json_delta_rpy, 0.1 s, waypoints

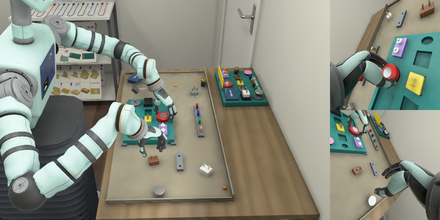R 482 -285 945, 0 0 -100, 86 52 0, 40, tips 12 13 104, 18 65 105, 4 65 105. L 522 17 852, -9 8 -99, -86 50 11, 43, tips 13 -9 105, 17 -65 105, 3 -64 105. Base. Camera 513 -1069 1670, 1 81 -59, 100 -2 -1

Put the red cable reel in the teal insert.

{"right": {"position": {"x": 0.0, "y": 0.4, "z": 0.1}, "rotation": {"roll": -0.2, "pitch": 0.1, "yaw": -0.7}, "thumb": {"thumb_x": 0.1, "thumb_y": 0.0, "thumb_z": 0.0}, "index": {"index_x": 0.0, "index_y": -0.4, "index_z": 0.0}, "middle": {"middle_x": 0.0, "middle_y": 0.1, "middle_z": 0.0}}, "left": {"position": {"x": 1.5, "y": -0.9, "z": -1.6}, "rotation": {"roll": -1.2, "pitch": -1.2, "yaw": 0.0}, "grip": 0.36, "thumb": {"thumb_x": 1.2, "thumb_y": -23.2, "thumb_z": -4.1}, "index": {"index_x": -0.4, "index_y": 15.4, "index_z": -3.0}, "middle": {"middle_x": 0.6, "middle_y": 8.9, "middle_z": -2.1}}, "base": {"forward": -0.3, "left": 0.8, "turn_left": 0.0}}
